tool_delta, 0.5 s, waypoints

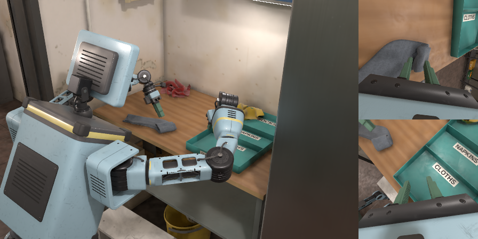R 159 830 1485, -16 83 54, 96 1 27, 43. L -92 900 1732, 42 85 -33, 32 -48 -81, 30. Base. Camera 969, 0 47 88, 100 0 0

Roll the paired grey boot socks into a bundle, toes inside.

R500500500 L503516495535497506515 B500500500
